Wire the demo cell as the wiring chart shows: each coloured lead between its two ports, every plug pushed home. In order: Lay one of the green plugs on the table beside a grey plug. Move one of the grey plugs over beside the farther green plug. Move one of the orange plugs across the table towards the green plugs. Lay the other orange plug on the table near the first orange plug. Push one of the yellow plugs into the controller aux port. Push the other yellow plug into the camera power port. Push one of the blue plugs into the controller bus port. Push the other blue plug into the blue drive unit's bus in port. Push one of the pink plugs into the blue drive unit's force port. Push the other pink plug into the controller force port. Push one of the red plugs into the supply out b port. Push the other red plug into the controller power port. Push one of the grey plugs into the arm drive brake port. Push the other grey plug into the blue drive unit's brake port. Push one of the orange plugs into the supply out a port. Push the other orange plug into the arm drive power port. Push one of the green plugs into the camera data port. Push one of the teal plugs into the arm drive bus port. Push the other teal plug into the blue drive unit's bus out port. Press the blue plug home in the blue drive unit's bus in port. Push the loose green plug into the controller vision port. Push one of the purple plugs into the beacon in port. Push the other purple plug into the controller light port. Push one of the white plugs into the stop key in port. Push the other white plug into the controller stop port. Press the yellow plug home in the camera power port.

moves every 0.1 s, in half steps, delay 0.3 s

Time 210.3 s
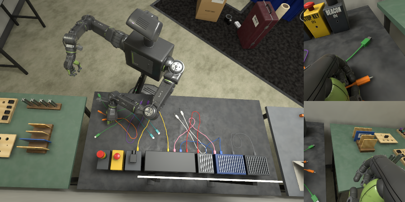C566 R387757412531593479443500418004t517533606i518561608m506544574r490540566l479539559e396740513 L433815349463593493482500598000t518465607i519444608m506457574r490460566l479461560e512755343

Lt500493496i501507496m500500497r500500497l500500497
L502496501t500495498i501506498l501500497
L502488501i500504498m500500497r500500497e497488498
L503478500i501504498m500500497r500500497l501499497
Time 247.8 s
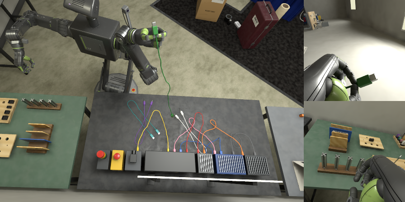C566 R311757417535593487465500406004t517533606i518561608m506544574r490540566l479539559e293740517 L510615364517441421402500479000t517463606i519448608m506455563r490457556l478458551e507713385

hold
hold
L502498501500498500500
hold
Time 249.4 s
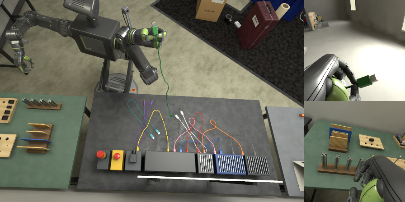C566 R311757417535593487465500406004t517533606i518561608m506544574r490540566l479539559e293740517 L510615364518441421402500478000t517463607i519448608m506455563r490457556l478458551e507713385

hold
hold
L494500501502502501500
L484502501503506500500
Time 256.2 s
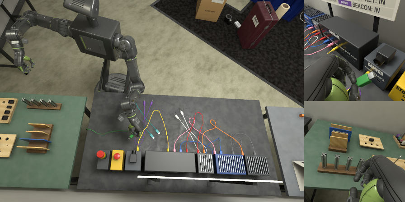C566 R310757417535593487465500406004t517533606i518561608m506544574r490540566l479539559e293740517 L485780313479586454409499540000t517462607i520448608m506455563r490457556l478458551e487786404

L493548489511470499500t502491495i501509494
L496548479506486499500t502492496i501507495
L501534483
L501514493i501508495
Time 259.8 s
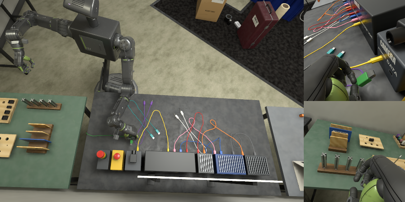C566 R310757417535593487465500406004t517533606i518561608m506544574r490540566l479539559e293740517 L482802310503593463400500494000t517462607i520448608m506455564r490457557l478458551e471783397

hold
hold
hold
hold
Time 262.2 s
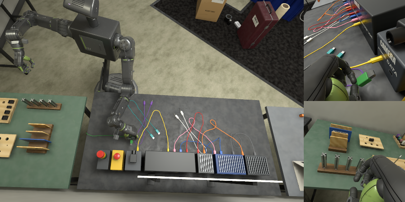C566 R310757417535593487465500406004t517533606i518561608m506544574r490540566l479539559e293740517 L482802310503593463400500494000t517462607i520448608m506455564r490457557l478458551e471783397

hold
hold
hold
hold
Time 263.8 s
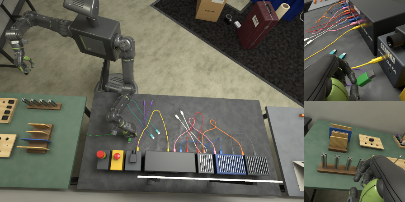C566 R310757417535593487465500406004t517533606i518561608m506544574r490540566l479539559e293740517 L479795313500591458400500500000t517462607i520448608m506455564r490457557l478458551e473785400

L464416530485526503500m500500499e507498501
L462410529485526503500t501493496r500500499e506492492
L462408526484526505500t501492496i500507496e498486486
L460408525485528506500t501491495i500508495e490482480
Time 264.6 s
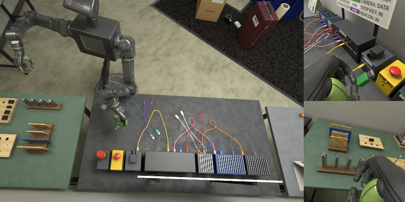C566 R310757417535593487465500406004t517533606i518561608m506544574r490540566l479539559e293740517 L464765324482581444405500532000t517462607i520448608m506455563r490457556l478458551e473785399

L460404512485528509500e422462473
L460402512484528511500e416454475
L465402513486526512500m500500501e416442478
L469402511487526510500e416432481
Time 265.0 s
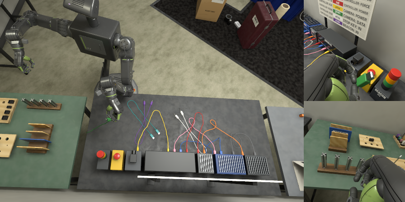C566 R310757417535593487465500406004t517533606i518561608m506544574r490540566l479539559e293740517 L453742327464572440415500552000t517462607i520448608m506455563r490457556l478458551e467778393

L473400509487526513500e417420483
L477398507487526513500e421410487
L482396506487528513500e428400492
L485394506489528514500e440394496
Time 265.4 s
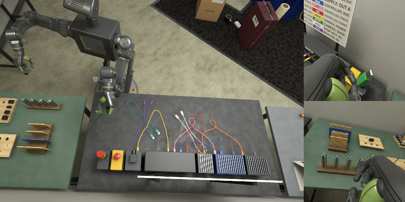C566 R310757417535593487465500406004t517533606i518561608m506544574r490540566l479539559e293740517 L445723329448563442425500567000t517462607i519448608m506455563r490457556l478458551e448765387

L491396505489526514500e456390498
L499396504489524514500e468386503
L508394503491526515500e479378507
L519394505493526515500t501494497e490372513
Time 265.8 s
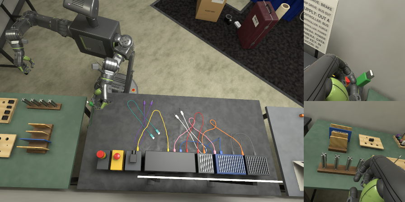C566 R310757417535593487465500406004t517533606i518561608m506544574r490540566l479539559e293740517 L438698331429551451443500582000t517462607i519448608m506455564r490457556l478458551e433744385

L541406506493524515500e501366521
L561416509492524517500t502493496i502506496m500500499e517358531
L580434514493524515500t502492496i502507496e535356540
L593454517495524516500t502491495i501508495e558362543
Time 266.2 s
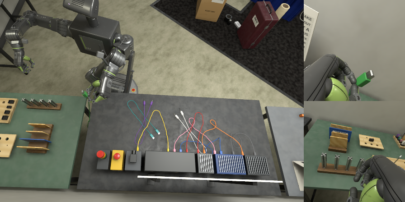C566 R310757417535593487465500406004t517533606i518561608m506544574r490540566l479539559e293740517 L438678332417541462458500591000t517462607i519448608m506455564r490457556l478458551e429717386

L597472515496524515500t502490495e576380539
L596486514497522513500t502489494i498508494e589402536
L586496514497520513500e591426530
L574498512499516512500i498509494e587448525
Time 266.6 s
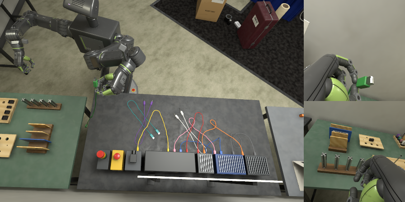C566 R310757417535593487465500406004t517533606i518561608m506544574r490540566l479539559e293740517 L454661335406528480479500598000t517462607i524449608m507455563r490457556l478458551e436687394

L563498511500514510500t505492496i502508495e579464519
L554500509501512508500t505493497e573476514
L545500507501510506500t505496498i501505497e558484510
L535498507499506504500m500500501r500500501l501500501e545490507
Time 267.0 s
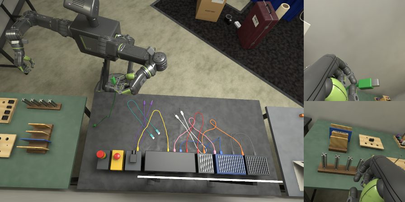C566 R311757417535593487465500406004t517533606i518561608m506544574r490540566l479539559e293740517 L472659338402517496496500600000t513461606i519449608m507455563r490457556l478458551e456670401

L519498505e524494506
Lm500500502r500501501e509500502
L502498501500500500500
hold
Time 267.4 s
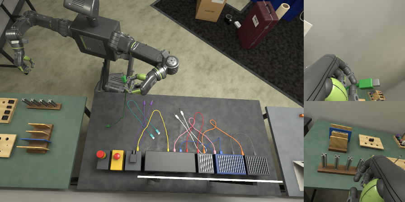C566 R311757417535593487465500406004t517533606i518561608m506544574r490540566l479539559e293740517 L481659340401512504504500600000t513461606i519449608m507455563r490457556l478458551e469666403

hold
hold
hold
hold
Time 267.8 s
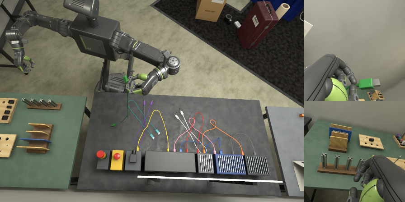C566 R310757417535593487465500406004t517533606i518561608m506544574r490540566l479539559e293740517 L482659340401512504504500600000t513461606i519449608m507455564r490458557l478458552e470666404

hold
hold
hold
hold
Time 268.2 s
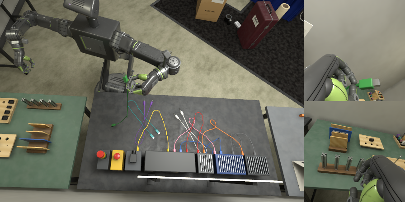C566 R311757417535593487465500406004t517533606i518561608m506544574r490540566l479539559e293740517 L482659340401512504504500600000t513461606i519449608m507455564r490458557l478458552e470666403

hold
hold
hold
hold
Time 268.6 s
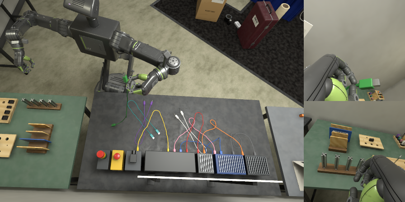C566 R311757417535593487465500406004t517533606i518561608m506544574r490540566l479539559e293740517 L482659340401512504504500600000t513461606i519449608m507455564r490458557l478458552e470666403

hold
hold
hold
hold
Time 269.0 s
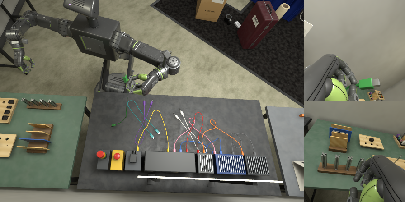C566 R311757417535593487465500406004t517533606i518561608m506544574r490540566l479539559e293740517 L482659340401512504504500600000t513461606i519449608m507455564r490458557l478458552e470666403

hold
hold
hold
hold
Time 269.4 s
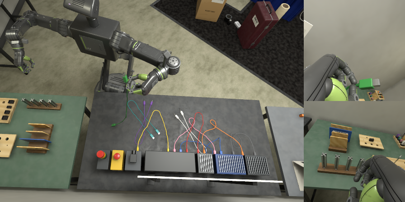C566 R311757417535593487465500406004t517533606i518561608m506544574r490540566l479539559e293740517 L482659340401512504504500600000t513461606i519449608m507455564r490458557l478458552e470666403

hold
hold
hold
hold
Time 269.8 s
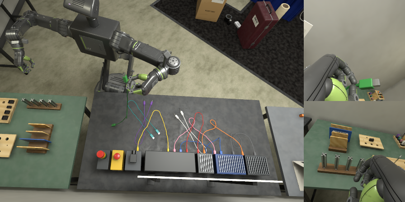C566 R311757417535593487465500406004t517533606i518561608m506544574r490540566l479539559e293740517 L482659340401512504504500600000t513461606i519449608m507455564r490458557l478458552e470666403

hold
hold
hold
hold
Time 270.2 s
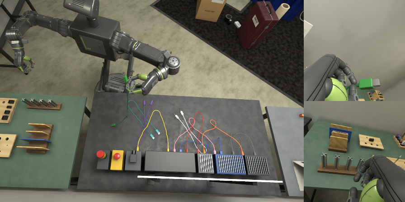C566 R311757417535593487465500406004t517533606i518561608m506544574r490540566l479539559e293740517 L482659340401512504504500600000t513461606i519449608m507455564r490458557l478458552e470666403

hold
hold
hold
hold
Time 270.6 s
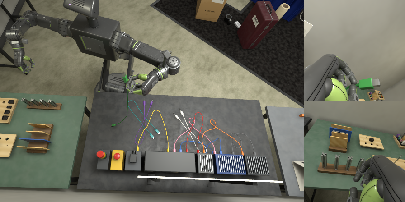C566 R311757417535593487465500406004t517533606i518561608m506544574r490540566l479539559e293740517 L482659340401512504504500600000t513461606i519449608m507455564r490458557l478458552e470666403

Le504494508
Le516480525
Le525472540
L505496504l500501501e533470546
Lm500500501r500500501e537472547
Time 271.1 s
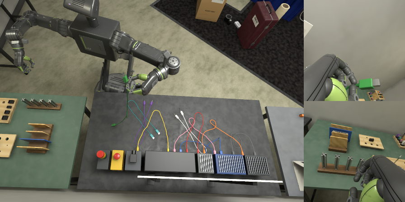C566 R310757417535593487465500406004t517533606i518561608m506544574r490540566l479539559e293740517 L482659339401512504504500600000t513461606i519449608m507455564r490458557l478458552e470665404

Le540476546
L503498502m500501502r500500502l501500502e543482546
L500498503501498498500m500501502r500501502e535486543
L483506509499494494500m500500502e493484532
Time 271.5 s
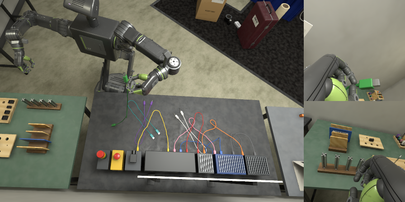C566 R311757417535593487465500406004t517533606i518561608m506544574r490540566l479539559e293740517 L482659340401512505505500600000t513461606i519449608m507455565r490458558l478459552e477659413

L461516518499490492500m500500502e442482526
L440524525500486487500m500500501e415478535
L427530529501482483500m500500499r500499499e411476555
L416536536502480481500l500500499e417476580
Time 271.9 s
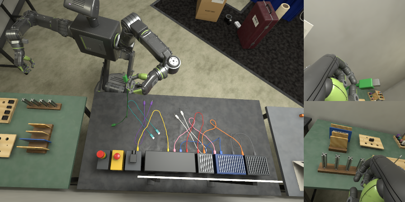C566 R311757417535593487465500406004t517533606i518561608m506544574r490540566l479539559e293740517 L480660340401513503503500600000t513461606i519449608m507456567r490459560l479459554e482655422

L411540540503478480500e408486586
L410542541502478478500e379506571
L427536532502482481500t505495498e383520546
L463520515t505494497i501506496
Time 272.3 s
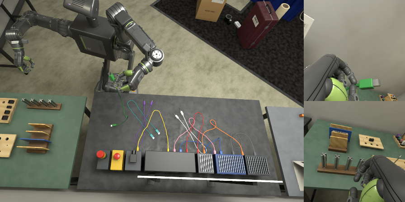C566 R310757417535593487465500406004t517533606i518561608m506544574r490540566l479539559e293740517 L467666345403522493492500600000t513461606i519449608m507456567r490458560l479459554e464650433

Lm500499499r500500499l500500499
Lt505495498i501505497m500499498r500500498l500499499
hold
hold
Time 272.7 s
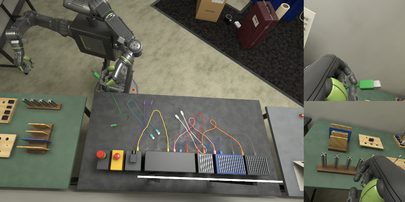C566 R310757418535593487465500406004t517533606i518561608m506544574r490540566l479539559e293740517 L449674352409536479478501598000t513461606i519449608m507456566r490458559l478459553e443653444

Lm500500499r500499499l501500499
L496498502
hold
L503500500
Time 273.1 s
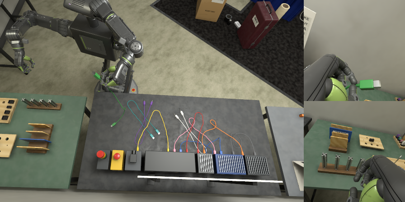C566 R311757417535593487465500406004t517533606i518561608m506544574r490540566l479539559e293740517 L450675352409536480479500598000t513461606i519449608m507455565r490458557l478458552e444653444

hold
L503498500
hold
hold
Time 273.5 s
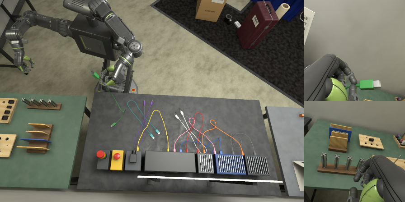C566 R310757417535593487465500406004t517533606i518561608m506544574r490540566l479539559e293740517 L449675352409536480479500598000t513461606i519449608m507455564r490457557l479459551e443653444

hold
hold
hold
hold
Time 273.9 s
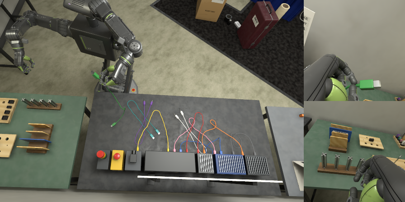C566 R310757417535593487465500406004t517533606i518561608m506544574r490540566l479539559e293740517 L449674352409536480479500598000t513461606i519449608m507455564r490457557l479459551e443653444

hold
hold
hold
hold
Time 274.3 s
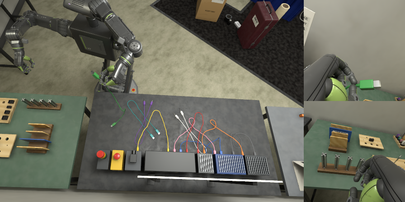C566 R310757417535593487465500406004t517533606i518561608m506544574r490540566l479539559e293740517 L449674352409536480479500598000t513461606i519449608m507455564r490457557l479459551e443653444

hold
hold
hold
hold
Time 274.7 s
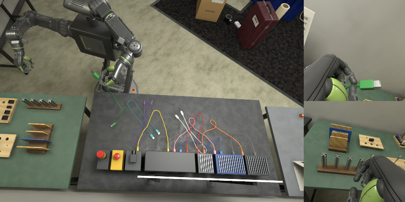C566 R310757417535593487465500406004t517533606i518561608m506544574r490540566l479539559e293740517 L449674352409536480479500598000t513461606i519449608m507455564r490457557l479459551e443653444

L519502482500496503500e518496494
L535506461499492507500e541490484
L551512444498488509500e565486475
L563514432497486510500e583486471
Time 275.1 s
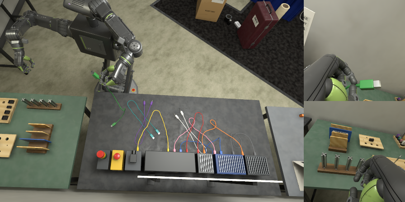C566 R310757417535593487465500406004t517533606i518561608m506544574r490540566l479539559e293740517 L450675352409536480478500598000t513461606i519449608m507455564r490457557l479459551e443653444

L570514423496484512500i501505496e597492467
L576514415496482515500t505493497i501506496m500500499e564508438
L576516412495482516500i502507495r500500499e512528403
L572518411495482514500t505492496e489540390
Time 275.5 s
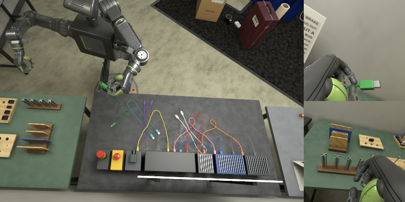C566 R311757417535593487465500406004t517533606i518561608m506544574r490540566l479539559e293740517 L461677339409529472470500595000t513461606i519449608m507455564r490457557l479459551e457650439

L564516421494484511500t505491496i502509494e506538411
L558514431494486511500t505490495i502509493e528532438
L552510447494488511500
L541506464495490509500
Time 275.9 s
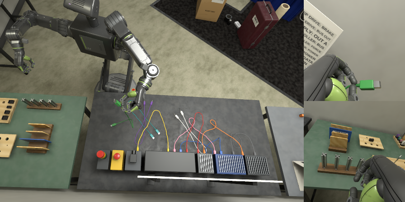C566 R310757417535593487465500406004t517533606i518561608m506544574r490540566l479539559e293740517 L477681319411519459458499591000t513461606i519449608m507455563r490457556l479459551e464655421

L522500482
Lt505491496i501508494l500500499
Lt505494497i501506496
L500498503t504495498i500505497
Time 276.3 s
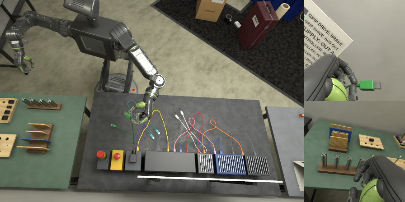C566 R311757417535593487465500406004t517533606i518561608m506544574r490540566l479539559e293740517 L486683308413512452452500588000t513461606i520449608m507455563r490457556l479459551e470661410

Ll500500501
hold
L504500501i501505496
L506500502m500500501
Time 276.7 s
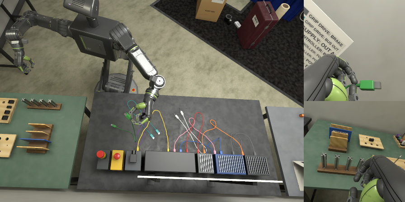C566 R310757417535593487465500406004t517533606i518561608m506544574r490540566l479539559e293740517 L486683308413512452451500587000t514461606i520449609m507455563r490457556l478459550e471661409

L506500502
Lr499500500
hold
hold
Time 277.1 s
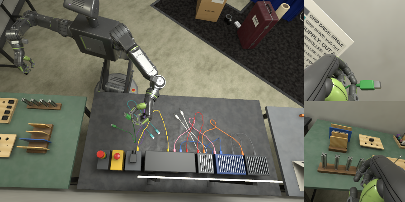C566 R310757417535593487465500406004t517533606i518561608m506544574r490540566l479539559e293740517 L487683308413512452451500587000t513461606i519449609m507455563r490457556l478459551e471661409

hold
hold
Le466516476
L502500501e437536454
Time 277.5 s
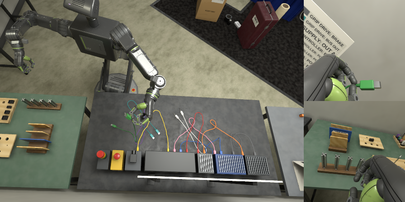C566 R310757417535593487465500406004t517533606i518561608m506544574r490540566l479539559e293740517 L487683308413512452451500587000t513461606i519449609m507455564r489457556l478459551e471661409

Le435550447
L498500499t505493497i502506495m500500499e443558446
L500500500i502507495e451564446
L502500501t505492496i501508494e461570449
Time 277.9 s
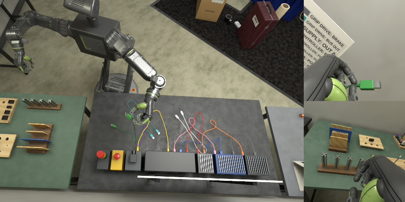C566 R311757417535593487465500406004t517533606i518561608m506544574r490540566l479539559e293740517 L487683308414512451451500587000t513461606i519449609m507455564r489457556l478459551e464665404

Lt503491495i498508494l500500499e471576449
L502500501t503490494i498509494e480578451
L502500501500502503500i500510493e489578456
L503502502e498582460
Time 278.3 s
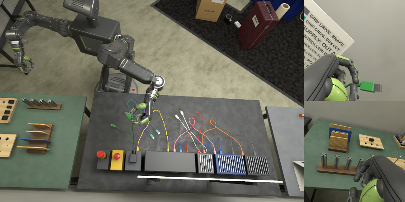C566 R310757417535593487465500406004t517533606i518561608m506544574r490540566l479539559e293740517 L487683308414513451451500587000t515461606i522449608m507455563r489457556l478459551e454679393

Le507584462
L506500502e513584467
Le522582472
L504502501e532582475
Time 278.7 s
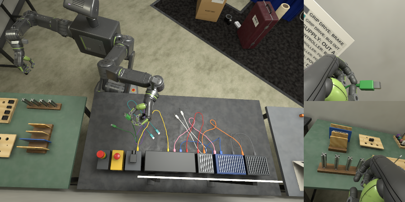C566 R310757417535593487465500406004t517533606i518561608m506544574r490540566l479539559e293740517 L487683308414513451451499587000t513461606i519449609m507455563r489457556l478459551e450696383

Le539580479
L506500502e548576484
L506500502500500503500e553572488
Le556570496
